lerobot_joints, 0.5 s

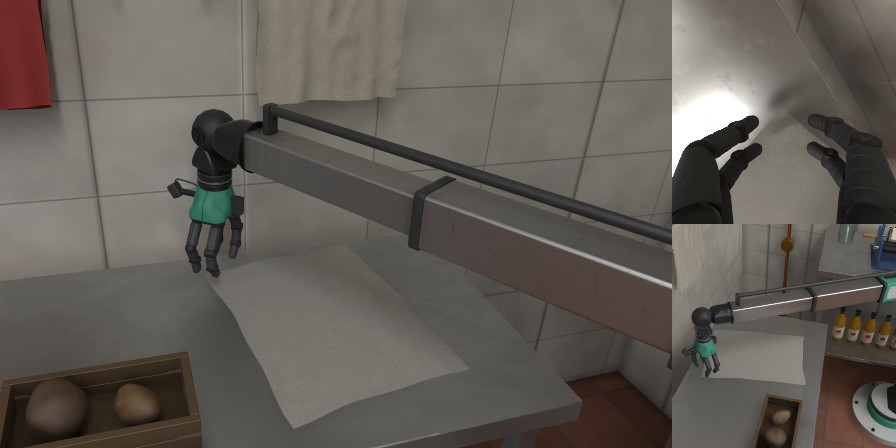R joints -32 295 295 1 -88 67, 965 570 762, 2 3 -100, 82 -58 0, 54, tips 18 -35 146, 18 35 147, -18 35 147, -18 -35 147. Torso joints 678. Camera -31 702 1350, 84 -31 -46, -32 -95 5
{"j1.pos": -31.8, "j2.pos": 295.2, "j3.pos": 295.2, "j4.pos": 0.8, "j5.pos": -88.3, "j6.pos": 67.0, "grip.pos": 43, "thumb_x.pos": 18.4, "thumb_y.pos": -35.2, "thumb_z.pos": 146.4, "index_x.pos": 18.4, "index_y.pos": 34.9, "index_z.pos": 146.8, "middle_x.pos": -18.4, "middle_y.pos": 34.9, "middle_z.pos": 146.8, "ring_x.pos": -18.4, "ring_y.pos": -34.9, "ring_z.pos": 146.8, "t1.pos": 677.7}

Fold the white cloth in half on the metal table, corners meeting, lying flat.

{"j1.pos": -31.8, "j2.pos": 295.1, "j3.pos": 295.1, "j4.pos": 0.8, "j5.pos": -88.3, "j6.pos": 67.0, "grip.pos": 43, "thumb_x.pos": 18.4, "thumb_y.pos": -35.2, "thumb_z.pos": 146.3, "index_x.pos": 18.4, "index_y.pos": 34.9, "index_z.pos": 147.0, "middle_x.pos": -18.4, "middle_y.pos": 34.9, "middle_z.pos": 147.0, "ring_x.pos": -18.4, "ring_y.pos": -34.9, "ring_z.pos": 147.0, "t1.pos": 668.5}
